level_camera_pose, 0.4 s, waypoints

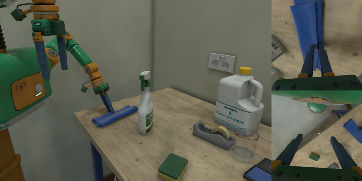R -238 131 538, 0 100 0, 21 0 98, 80. L -138 427 869, 38 91 -16, -63 38 67, 13. Camera 462, -1 35 94, 100 2 0
R441533384500600500521500598080 L466607467538591484437538567013

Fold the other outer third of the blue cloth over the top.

R441533385500600500521500598080 L465606468537592484437537568022
